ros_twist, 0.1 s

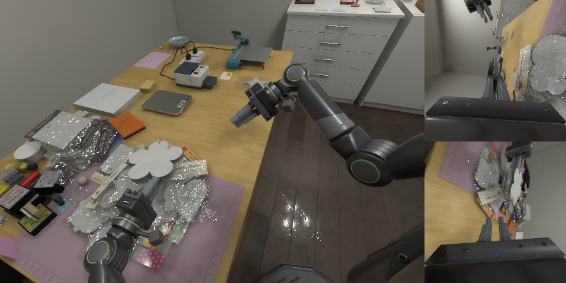R 569 33 937, 13 82 -56, 18 54 82, 14. L 502 316 888, 74 -67 -5, -9 -3 -100, 7. Camera 153 265 1352, 65 -22 -73, -39 -92 -6

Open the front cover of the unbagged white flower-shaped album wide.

right_twist: {linear: {x: 0.008, y: 0.013, z: -0.012}, angular: {x: 0.00, y: 0.00, z: 0.00}}
right_gripper: {position: 0.014}
left_twist: {linear: {x: 0.087, y: -0.223, z: 0.021}, angular: {x: -0.02, y: -0.07, z: -0.26}}
left_gripper: {position: 0.006}
